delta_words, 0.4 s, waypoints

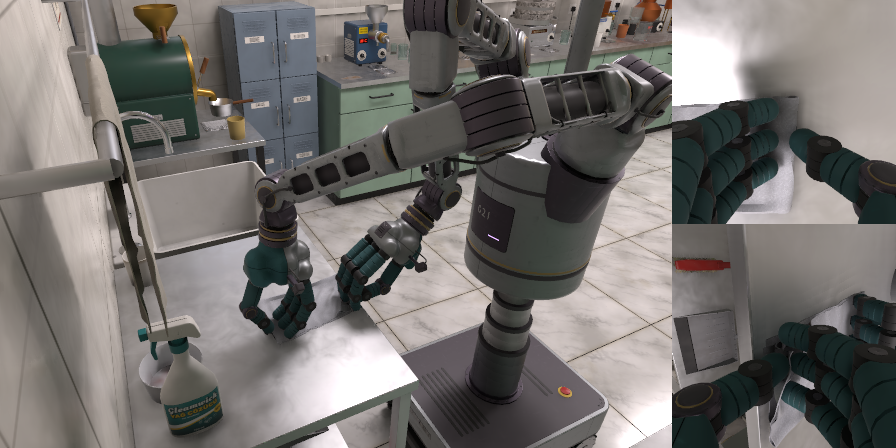R 42 805 972, -64 71 -30, -64 -70 -31, 0, tips 0 -9 231, 37 7 233, 0 18 237, -37 7 234. L -148 802 871, -8 100 -4, -87 -9 -49, 11, tips 0 21 232, 37 -18 234, 0 -18 235, -37 -19 234. Camera 1695, 0 52 86, 100 0 0

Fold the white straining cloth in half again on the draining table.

R down 2 tipaway 0t500504498i500500500m500489496r500501500 L left 5 down 2 near 3 tipaway 0 open 1t500499500i500500500m500499500r500500501
